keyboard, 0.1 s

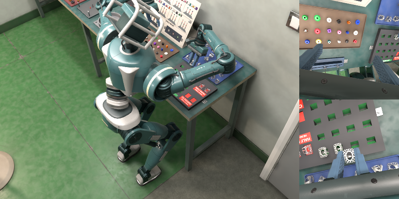R 161 1263 1260, -32 90 -28, -59 4 81, 22. L -48 1146 1500, 20 94 -27, 50 -33 -80, 110. Base. Camera 1343, -5 78 62, 100 7 0

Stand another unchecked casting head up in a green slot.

R> a6 f5 k1 q1 j2 x5
